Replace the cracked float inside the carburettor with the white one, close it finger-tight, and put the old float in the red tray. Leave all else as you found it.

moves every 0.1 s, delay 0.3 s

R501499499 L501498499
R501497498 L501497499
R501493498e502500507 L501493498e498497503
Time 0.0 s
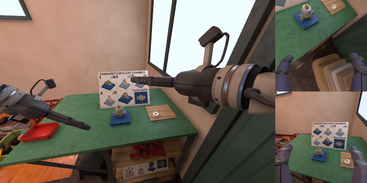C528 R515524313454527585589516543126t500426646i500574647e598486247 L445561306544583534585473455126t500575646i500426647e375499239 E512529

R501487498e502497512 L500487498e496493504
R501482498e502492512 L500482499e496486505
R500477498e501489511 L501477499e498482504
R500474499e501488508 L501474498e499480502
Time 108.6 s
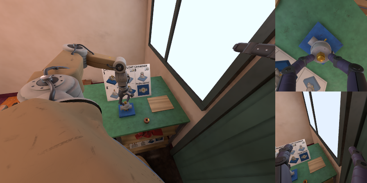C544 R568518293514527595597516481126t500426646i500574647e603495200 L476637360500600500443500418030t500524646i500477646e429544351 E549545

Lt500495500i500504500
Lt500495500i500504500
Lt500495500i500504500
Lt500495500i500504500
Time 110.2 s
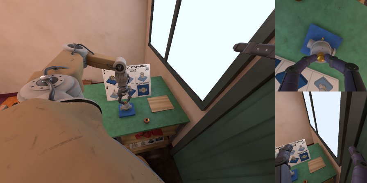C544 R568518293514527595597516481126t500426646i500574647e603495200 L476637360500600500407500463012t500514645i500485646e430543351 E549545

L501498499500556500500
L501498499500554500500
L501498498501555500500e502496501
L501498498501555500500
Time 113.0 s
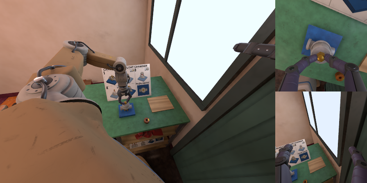C545 R568518293514527595597516481126t500426646i500574647e603495200 L476637360500600500587500549012t500514645i500485646e430541351 E549545

L500497497500506500500
L500498498500500500500
hold
hold
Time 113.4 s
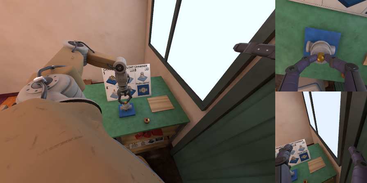C545 R568518292514527595597516481126t500426646i500574647e603495199 L476637360500600500593500538012t500514645i500485646e431541351 E549545

hold
hold
Lt500475487i500535479
Lt500488495i500518492
Lt500501500i500500501
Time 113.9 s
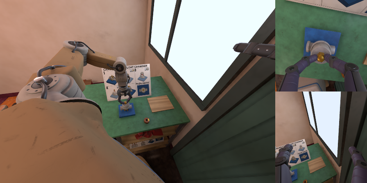C545 R568518293514527595597516481126t500426646i500574647e603495200 L476637360500600500592500539013t500514645i500485646e431541351 E549545

Lt500502500i500498500
Lt500504500i500496500
Lt500512500i500488500
Lt500522500i500478500
Lt500517500i500483500
Li500490500
hold
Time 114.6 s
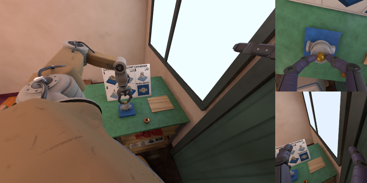C544 R568518293514527595597516481126t500426646i500574647e603495200 L476637360500600500592500539029t500523646i500478646e431541351 E549545

hold
L500491499
L501479498501501500500
L509476490503510498500
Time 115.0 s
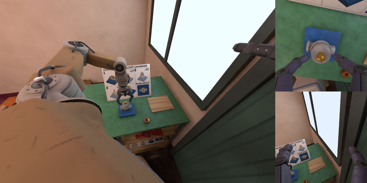C544 R568518293514527595597516481126t500426646i500574647e603495200 L476637361500600500592500539056t500537646i500464646e431541351 E549545

L521482479505523495500
L530492471508533495500
L535500466510538495500
L538506465512540495500
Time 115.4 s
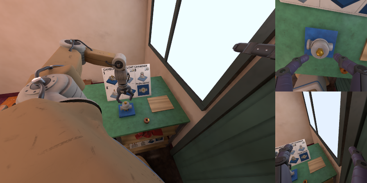C545 R568518293514527595597516481126t500426646i500574647e603495200 L479630358503600503596496528056t500537646i500464646e430539351 E549545

L537510465513539495500e540506508
L537515467514537496500e548512506
L535521471514534498500
L529527478512527499500
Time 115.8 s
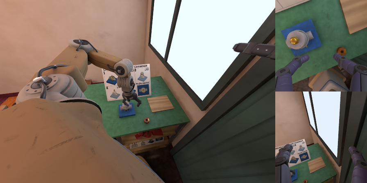C544 R568518293514527595597516481126t500426646i500574647e603495200 L495631345515598514595490470056t500537646i500464646e444541355 E549545

L523530486509519499500
L515529493506511499500
L508525499503505499500
L504516501501502499500
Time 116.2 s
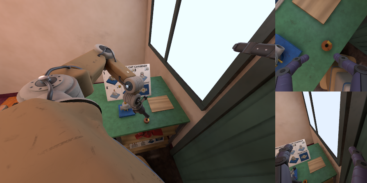C544 R568518293514527595597516481126t500426646i500574647e602495200 L510641334526594523571498430056t500537646i500464646e462551355 E549545

L501506501
hold
hold
hold
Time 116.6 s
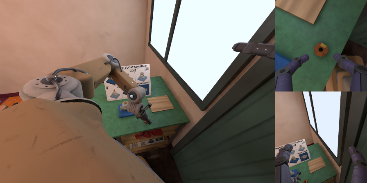C544 R568518293514527595597516481126t500426646i500574647e603495200 L514651333528593525565500424056t500537646i500464646e462557353 E549545

hold
L502507501
L504515503
L504518504
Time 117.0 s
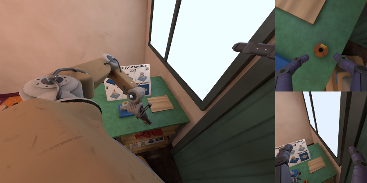C544 R568518293514527595597516481126t500426646i500574647e603495200 L513651334528593525565500424056t500537646i500464646e462557353 E549545

L505517504
L505514503
L503511502
L501505501
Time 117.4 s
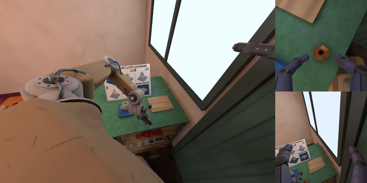C544 R568518293514527595597516481126t500426646i500574647e603495200 L515658336528593525566500425056t500537646i500464646e462561352 E549545

hold
hold
hold
hold
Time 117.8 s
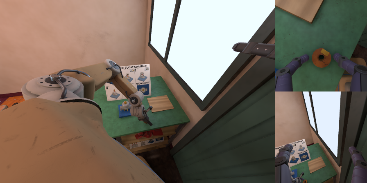C544 R568518293514527595597516481126t500426646i500574647e602495200 L516662337528593525565500424056t500537646i500464646e462563351 E549545

Lt500495500i500505500
hold
Li500505500
Lt500496500i500505500
Lt500496500i500505500
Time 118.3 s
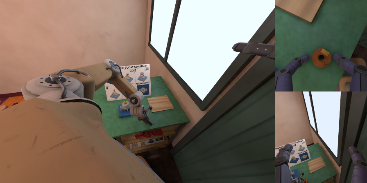C544 R568518293514527595597516481126t500426646i500574647e603495200 L516662337528593525565500424050t500533646i500467647e462563351 E549545

L500499499t500496500i500505500
Lt500496500i500505500
Lt500498500i500503499
Lt500494498i500511497
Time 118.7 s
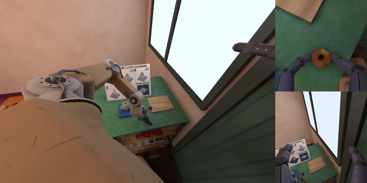C544 R568518293514527595597516481126t500426646i500574647e603495200 L516662337528593525565500424041t500529646i500472647e462563351 E549545

Lt500489497i500518495
L500491499t500487496i500520494
L499479499t500487496
L495466501500498500500t500486496i500519494e500478506
L490454504500496500500
L481450508500492501500
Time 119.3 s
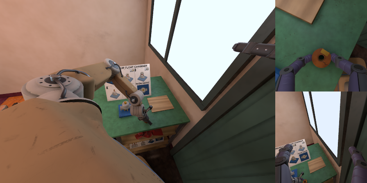C544 R568518293514527595597516481126t500426646i500574647e602495200 L516658337529593525565500424037t500528645i500474646e462561352 E549545

L471454512500488501500
L462463516500485501500
L455470520501482501500
L451479521501481501500
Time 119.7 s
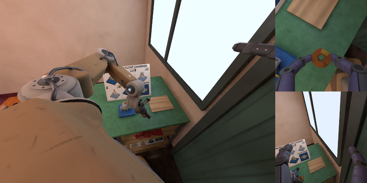C544 R568518293514527595597516481126t500426646i500574647e602495200 L508639340526593527573499432037t500528645i500474646e456548355 E549545

L449485522500480501500
L448491522500479501500
L448496522500479501500
L449498522500480501500
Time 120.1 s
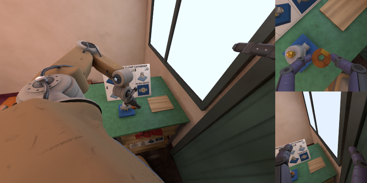C544 R568518293514527595597516481126t500426646i500574647e603495200 L484628351516593534591499458037t500528645i500474646e435542353 E549545

L447500523501480501500
L448503522501480501500
L448506522501479501500
L452511520501481500500e475503475
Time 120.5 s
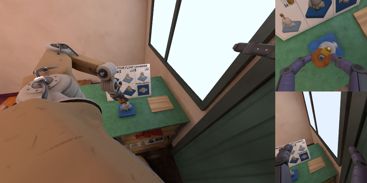C544 R568518293514527595597516481126t500426646i500574647e603495200 L465628360506593536599500484037t500528645i500474646e412541342 E549545

L459516517500484500500e483504482
L470519512500488500500e493502492
L482521507501493500500e500502499
L492516502
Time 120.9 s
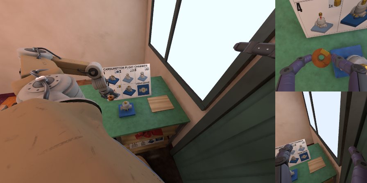C544 R568517293514527595597516481126t500426646i500574647e603495200 L444634369496593536599500512037t500528645i500474646e401542331 E549545

L498506500501499500500
hold
hold
hold
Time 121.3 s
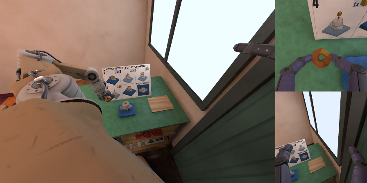C544 R568518293514527595597516481126t500426646i500574647e603496200 L439641371493593537598500519037t500528645i500474646e401543331 E549545

L500498499 B499500504
B495502515
B489503530
B483504545
